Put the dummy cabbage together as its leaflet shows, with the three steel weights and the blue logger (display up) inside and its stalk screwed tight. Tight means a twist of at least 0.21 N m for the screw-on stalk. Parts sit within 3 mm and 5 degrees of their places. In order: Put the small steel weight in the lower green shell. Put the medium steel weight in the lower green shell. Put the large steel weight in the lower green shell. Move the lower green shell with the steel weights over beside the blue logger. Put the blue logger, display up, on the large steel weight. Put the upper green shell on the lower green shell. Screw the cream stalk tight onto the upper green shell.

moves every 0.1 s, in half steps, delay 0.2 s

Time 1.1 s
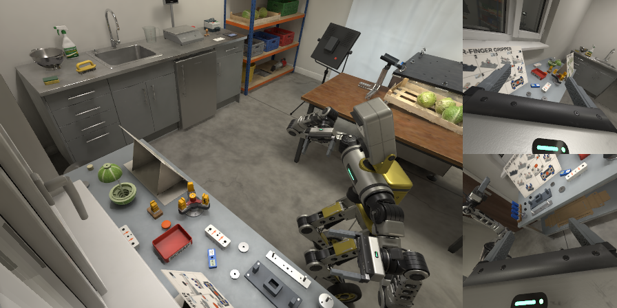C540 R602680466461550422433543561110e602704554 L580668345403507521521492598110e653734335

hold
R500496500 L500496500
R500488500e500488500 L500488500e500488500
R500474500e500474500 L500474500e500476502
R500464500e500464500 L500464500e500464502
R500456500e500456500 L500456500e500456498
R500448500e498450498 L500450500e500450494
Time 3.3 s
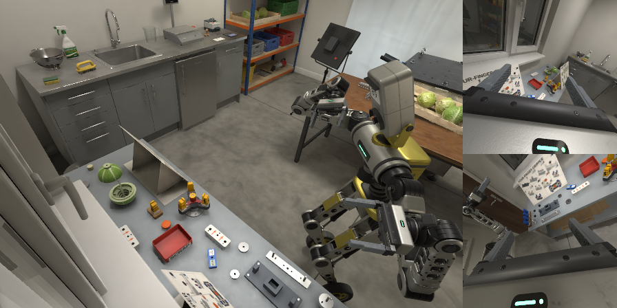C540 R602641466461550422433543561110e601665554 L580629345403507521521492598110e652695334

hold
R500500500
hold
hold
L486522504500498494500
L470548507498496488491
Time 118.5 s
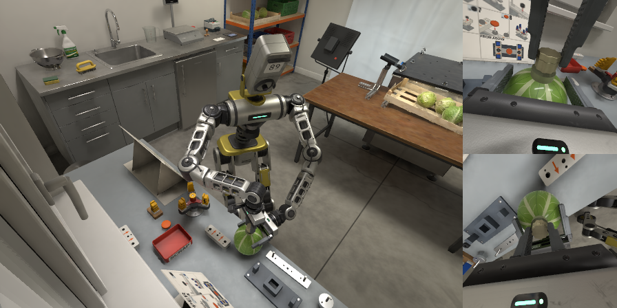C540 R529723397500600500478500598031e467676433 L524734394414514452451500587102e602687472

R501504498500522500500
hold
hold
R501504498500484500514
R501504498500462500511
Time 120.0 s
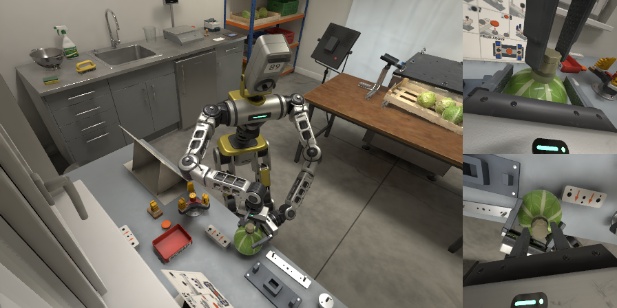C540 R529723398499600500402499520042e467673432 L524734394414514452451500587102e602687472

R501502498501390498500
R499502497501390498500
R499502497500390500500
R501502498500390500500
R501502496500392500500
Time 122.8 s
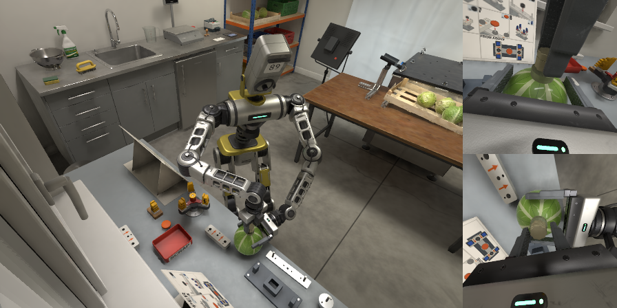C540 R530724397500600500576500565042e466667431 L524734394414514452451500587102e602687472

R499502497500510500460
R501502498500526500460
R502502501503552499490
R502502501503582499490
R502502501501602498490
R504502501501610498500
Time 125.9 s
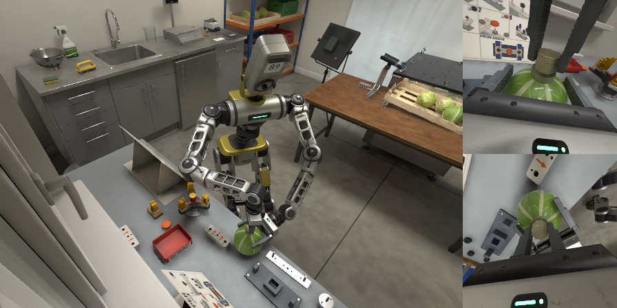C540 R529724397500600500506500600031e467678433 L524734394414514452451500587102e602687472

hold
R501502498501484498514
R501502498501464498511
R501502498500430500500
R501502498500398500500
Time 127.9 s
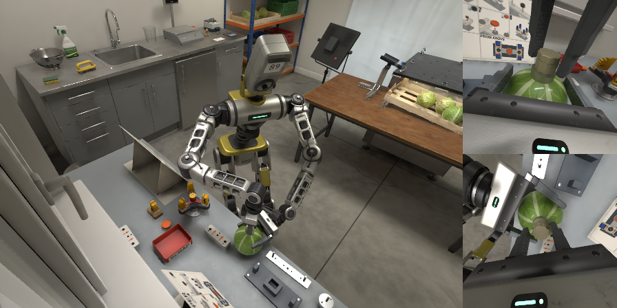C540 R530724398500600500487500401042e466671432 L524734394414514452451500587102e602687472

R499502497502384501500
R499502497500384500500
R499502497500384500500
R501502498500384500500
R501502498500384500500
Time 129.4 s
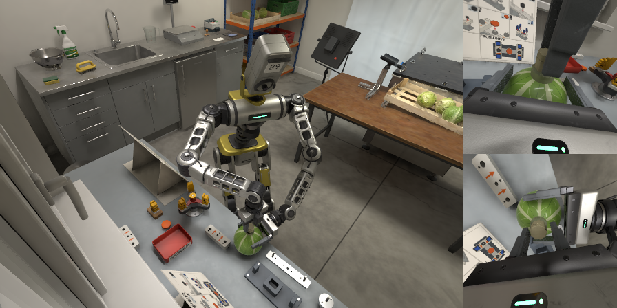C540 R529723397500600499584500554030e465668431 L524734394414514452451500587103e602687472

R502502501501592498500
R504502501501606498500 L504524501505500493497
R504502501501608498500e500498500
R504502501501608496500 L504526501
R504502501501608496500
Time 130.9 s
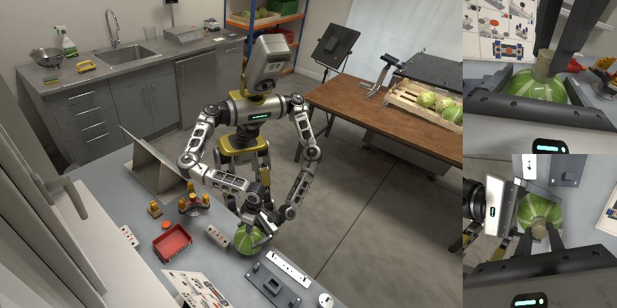C540 R529724397500600499438499421030e465671432 L524734394414515452451500587103e602686472

R504502501501608498500
R504502501501608498500
R504502501501608498500
R504502501501608496500
R504502501501608496500
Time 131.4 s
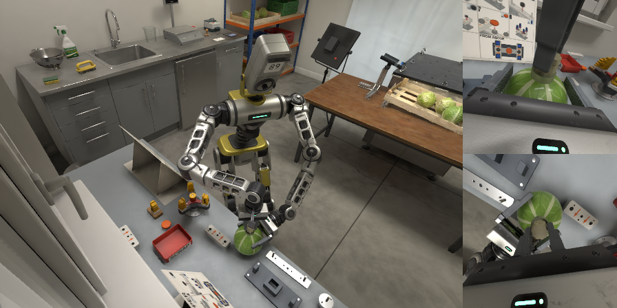C540 R529724397500600498401500512030e466674432 L524734394414515452451500587103e602686472

R504502501501608496500
R504502501501610496500
R504502501501610496500
R504502501501608496500
R504502501501600498500e499506502
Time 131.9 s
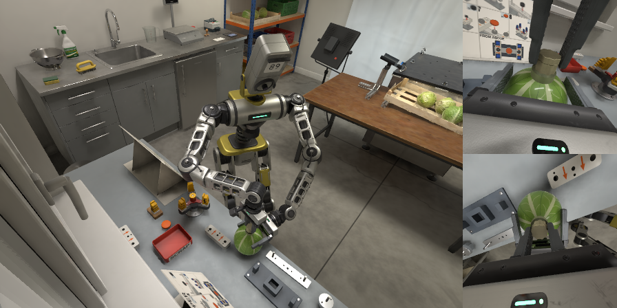C540 R529724397499600498459501591030e467677433 L524734394414515452451500587103e602686472

R504502501501562498500
R502502501501522498500
hold
hold
R504502501501484498515
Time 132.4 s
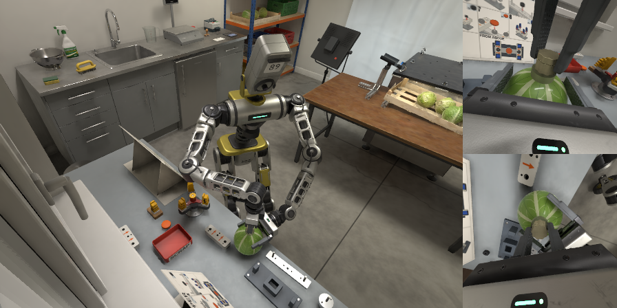C540 R529724397500600499516501599030e467677433 L524734394413515452451500587103e602686472

R504502501501464498512
R501502498500432500500 L504526501502498494500
R499502497500402500500
R499502497502390501500
R501502498502388501500
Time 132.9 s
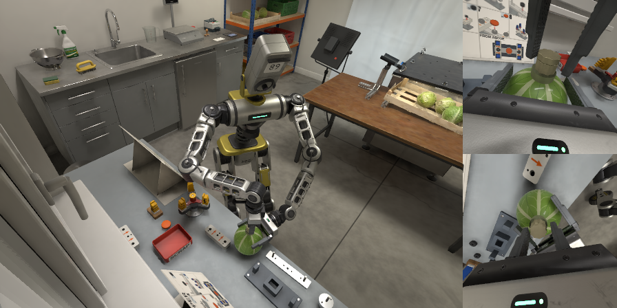C540 R530724398500600499477501597042e466676433 L524734394413514452451500587103e602687472

R501502498500386500500
R501502498500386500500
R499502497500388500500
R499502497500388500500
R499502497500386500500
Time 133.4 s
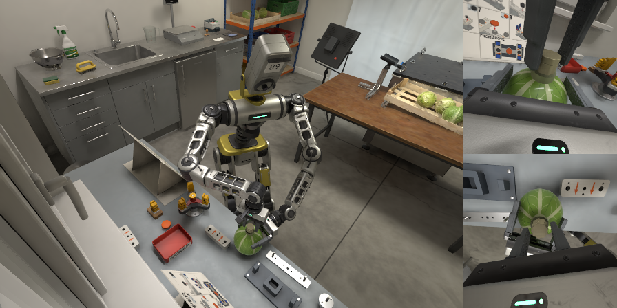C540 R530724398500600500403500526042e466674432 L524734394414514452451500587103e602687472

R501502498500386500500
R501502498502388501500
R499502497502388501500
R499502497500386500500
R499502497500386500500
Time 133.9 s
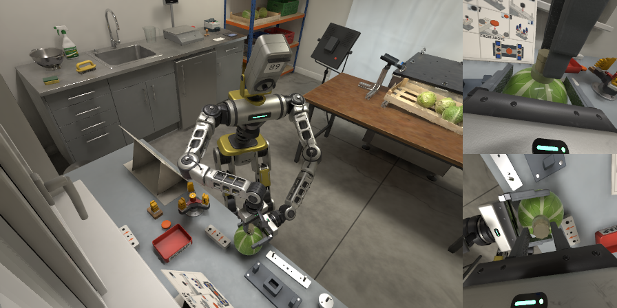C540 R530724398500600500424500435042e466672432 L524734394414514452451500587103e602687472

R501502498500388500500
R501502498500388500500
R501502498500386500500
R501502498500386500500
R499502497500388500500
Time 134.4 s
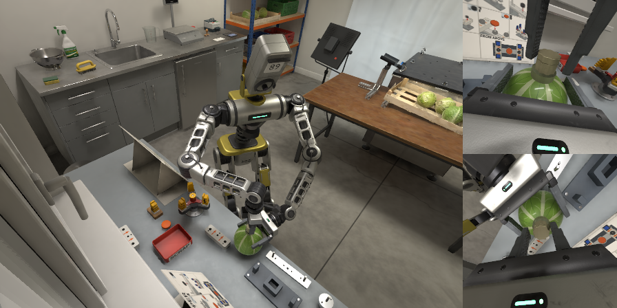C540 R529724398499600499532500405042e466670431 L524734394414514452451500587103e602687472

R499502497500388500500
R501502498500386500500
R501502498502386501500
R501504498502388501500
R501504498500396500500
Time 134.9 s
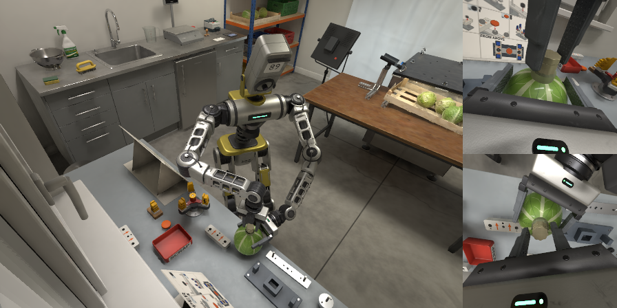C540 R530724398500600499596499474042e465668431 L524734394414514452451500587103e602687472

R501502498500434500500
hold
hold
R499502497500500500500
hold
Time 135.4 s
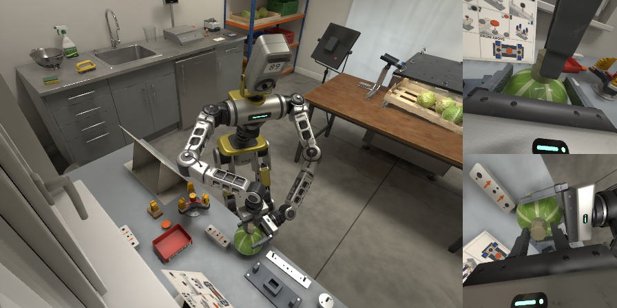C540 R530724398500600499590500544042e465668431 L524734394414514452451500587103e602687472

R499502497500502500460
R501502498500516500460
R504502500501534498469 L501526503503500493506
R504502500503564499500
R504502500501590498500
R504502500501602498500
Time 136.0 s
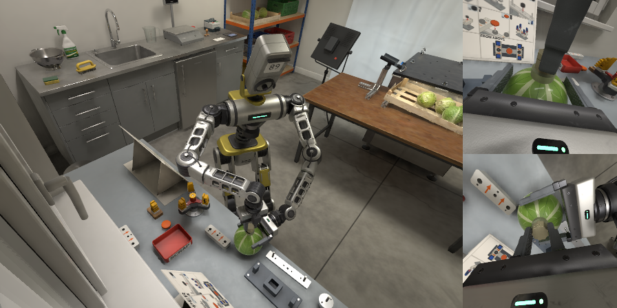C540 R529724398500600499596500526031e465668431 L524734394414514452451500587103e602687472

R503502499501606498500
R503502499501606496500
R503502499501604496500 L504526501
R502502501501604498500
R500502500501604498500e496496500
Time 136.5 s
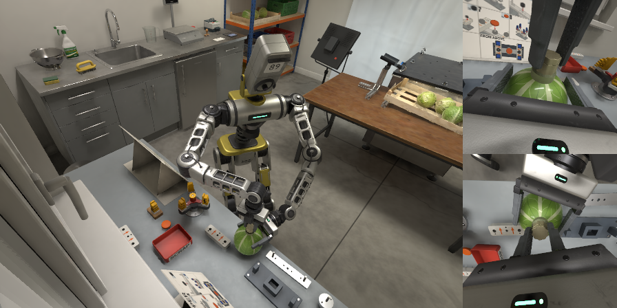C540 R529724398500600499582499443031e465669431 L524734394414514452451500587103e602687472

R500502500501604498500
R500502500501604498500 L504526501
R499502502500604500500
R499502502500604500500 L504524501
R501502503503604499500
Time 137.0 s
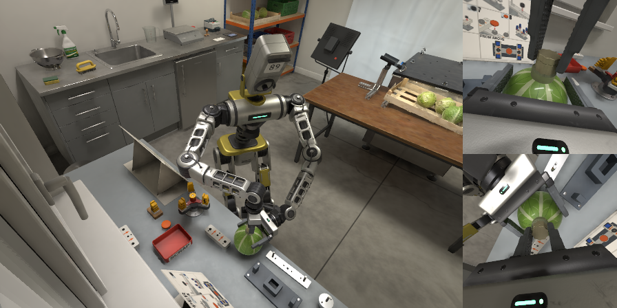C540 R530724397501600499497499400031e465670432 L524734394414514452451500587103e602687472

R500502504503604499500
R500502504503604499500
R500502504503604499500
R502502505503604499500
R502502505503602499500
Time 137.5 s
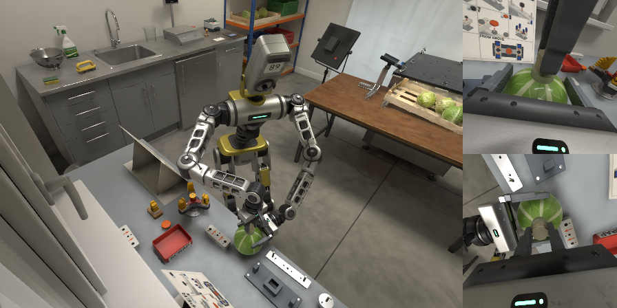C540 R529724397500600498409499458031e466672432 L524734394414515452451500587103e602686472

R502502505503602497500 L504524501504498495500
R504504506503604497500
R504502506503604497500
R504502506503604497500
R505502504501602496500
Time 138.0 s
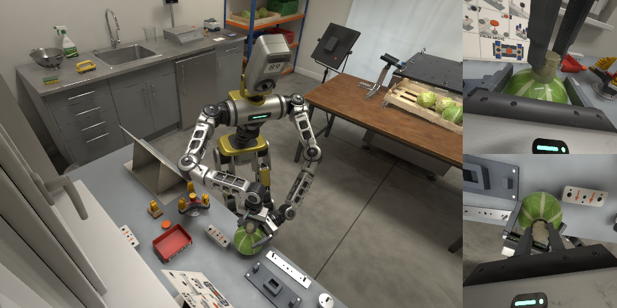C540 R529724397499600498410500544031e466674432 L524734394414514452451500587103e603686472

R505502504501602496500
R507502505501604496500 L502524501
R507502503501596496500
R507502503501558496500
R506502502501520498500
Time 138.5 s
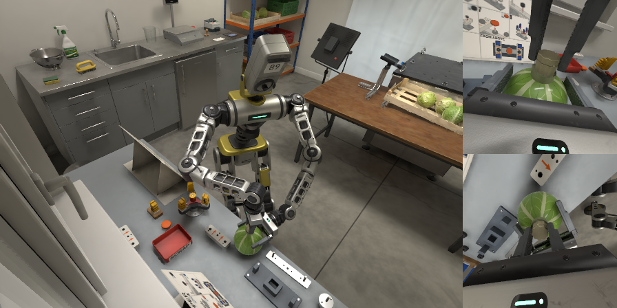C540 R529724397499600499498501600031e467677433 L524734394414514452451500587103e602687472

hold
hold
R501502498500500500500 L502526501
hold
hold
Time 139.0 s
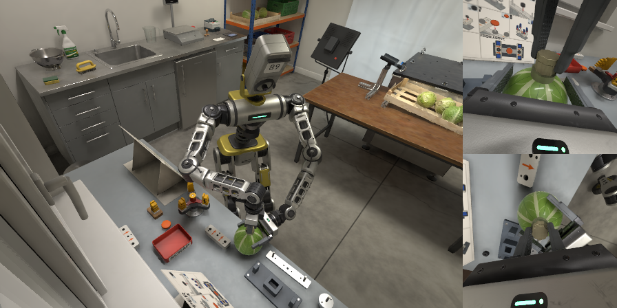C540 R529724397500600500516500599031e467677433 L524734394414514452451500587103e602687472

hold
R501502498500500500500
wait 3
R501502498500496500515
R504502501501482498511
R506502502501462498500 L503526503
R502502501500432500500
R501502498500406500500
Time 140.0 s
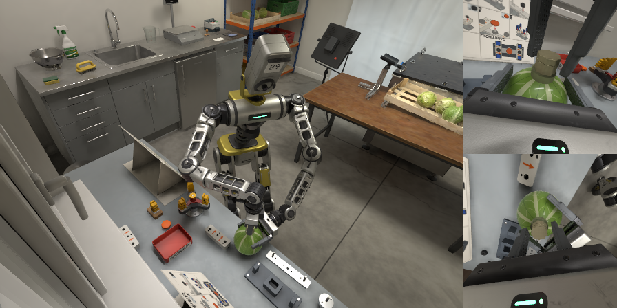C540 R529724398501600500506500600042e467677433 L524734394414514452451500587103e602687472

R501502498500394500500
R499502497500392500500
R501502498500392500500
R501502498500392500500
R501502498500392500500
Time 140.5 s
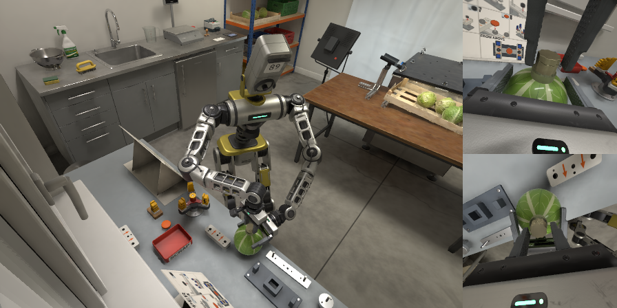C540 R530724398500600500425500566042e466675432 L524734394414514452451500587103e602687472

R499502497500392500500
R499502497502390501500
R501502498502390501500
R501502498500392500500
R501502498500392500500
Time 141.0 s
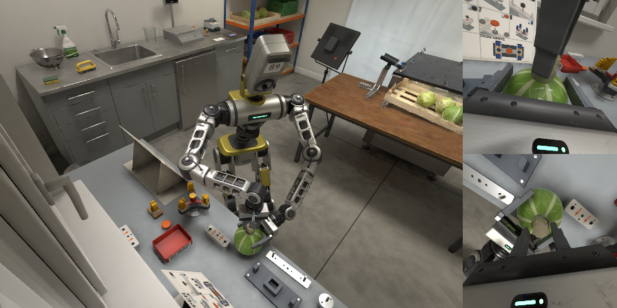C540 R530724398499600501405500468042e467672432 L524734394414514451451500587103e602687472

R499502497500392500500
R501502498500392500500
R501502498500392500500
R501502498500390500500
R499502497502392501500
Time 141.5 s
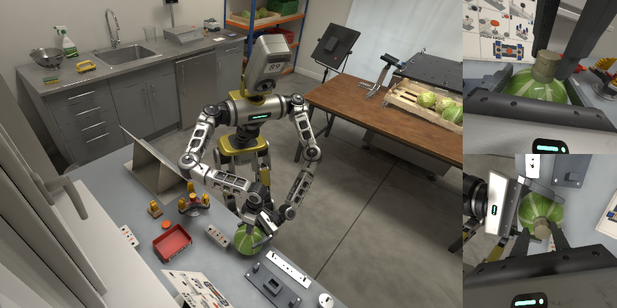C540 R530724398499600500469499405042e466671432 L524734394414514451451500587103e602687472

R501502498502392501500
R501502498500392500500
R501502498500392500500
R501502498500392500500
R501502498500390500500
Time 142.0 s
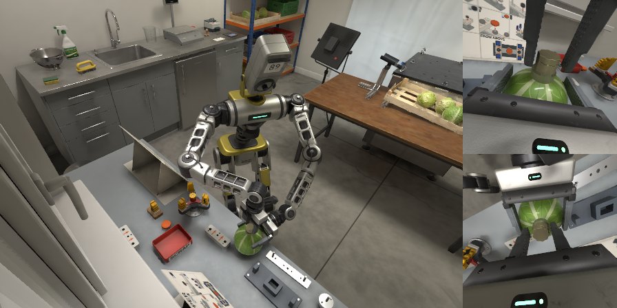C540 R530724398499600499574500432042e466669431 L524734394414514451451500587103e602687472

R501502498502390501500
R501502498502400501500
R501502498500438500500
R499502497500478500500
hold
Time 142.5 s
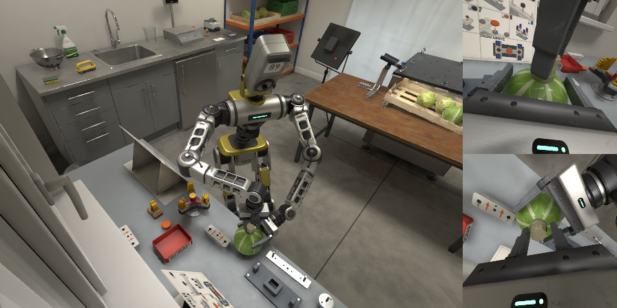C540 R530724398500600499597500522042e466668431 L524734394414514451451500587103e602687473

hold
R501502498501516498460
R501502498501536498460
R506502500501566498469 L501528503
R506502500501592498500
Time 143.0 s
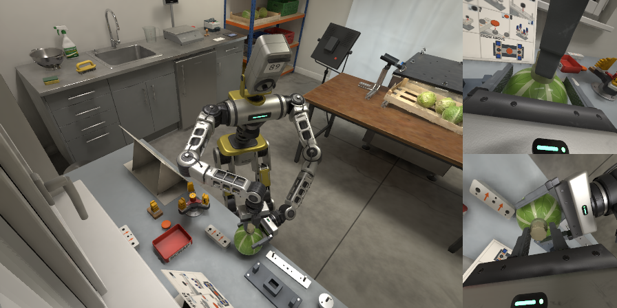C540 R529724398500600499598500518031e465668431 L524734394414514451451500587103e602687473

R506502500501604496500
R506502500501608496500 L501526503
R504502501501608496500
R504502501500608496500
R504502501500608496500
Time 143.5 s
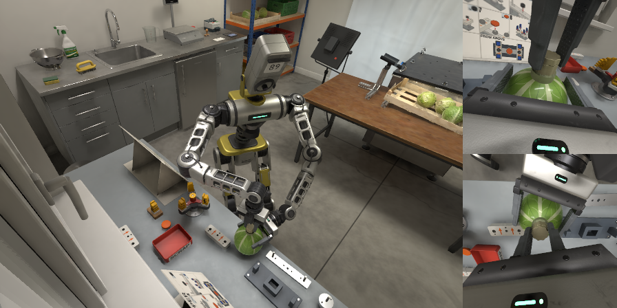C540 R530724398500600499576500435031e466670431 L524734394414514451451500587103e602687473

R504502501501606498500
R503502503501606498500
R503502503501608498500
R502502505501608498500e497502501
R502502505501608496500
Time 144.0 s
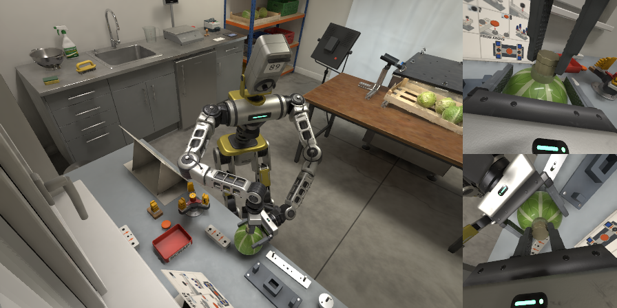C540 R530724398500600498484498401031e466672432 L524734394414514452451501587103e603687473

R502502505501608496500
R502502505503606499500 L502524501
R503502508503606499500
R503502508503608497500
R503502508503608497500
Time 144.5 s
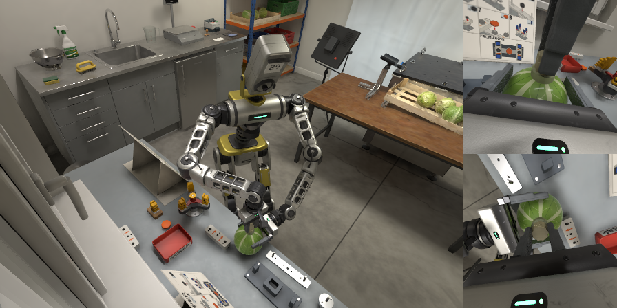C540 R530724397500600497408499461031e466673432 L524734394414514452451500587103e603687472

R505502508503604497500
R506502507503586497500
R506502507503568497500
R506502507503562497500
R507502505503560497500
